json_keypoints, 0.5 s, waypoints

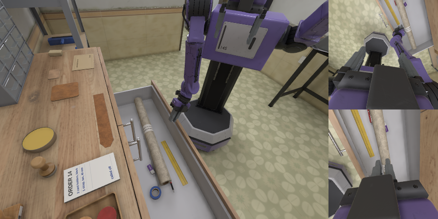R 455 -205 265, 44 -22 -87, 58 -68 46, 14. L 421 -53 729, 0 0 -100, 0 -100 0, 94. Camera 981 -84 899, -66 -22 -72, -37 93 5
{"right": {"points": [402.6, -179.0, 369.6, 445.4, -193.5, 257.1, 465.0, -216.4, 272.7]}, "left": {"points": [421.1, -53.1, 849.4, 421.2, -110.0, 729.4, 421.1, 4.0, 729.5]}}

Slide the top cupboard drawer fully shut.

{"right": {"points": [382.4, -77.4, 359.4, 449.1, -103.6, 262.0, 462.3, -120.6, 279.7]}, "left": {"points": [420.9, -52.9, 849.4, 421.2, -109.9, 729.4, 421.1, 4.1, 729.4]}}
